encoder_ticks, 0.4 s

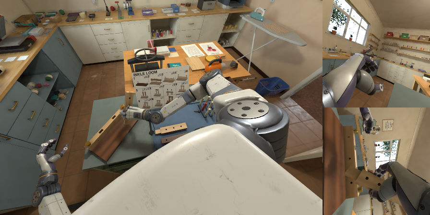R joints 53 47 -106 106 -64 -42 79, 531 -99 1015, 84 6 -53, 22 87 44, 38, tips 15 20 124, 24 73 125, 6 73 125, -10 42 56, -22 41 51. L joints -1 10 15 78 -56 35 116, 581 290 1006, 68 -67 -31, -70 -46 -55, 46, tips 15 -16 124, 20 -77 125, 4 -77 125, -13 -78 121, -28 -80 109. Torso joints 910. Base. Camera 107 -43 1610, 45 -34 -83, -61 -79 0
2653,2586,841,3249,1321,1574,2952,38,15,20,124,24,73,125,6,73,125,-10,42,56,-22,41,51,2035,2157,2221,2934,1406,2451,3364,46,15,-16,124,20,-77,125,4,-77,125,-13,-78,121,-28,-80,109,910,0,0,2048

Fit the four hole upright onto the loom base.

2781,2509,793,3141,1065,1753,2988,24,16,51,114,22,57,121,5,58,120,-10,43,55,-21,42,52,2036,2157,2222,2931,1407,2453,3362,46,15,-16,124,20,-77,125,4,-78,125,-13,-77,121,-28,-80,110,911,0,0,2048
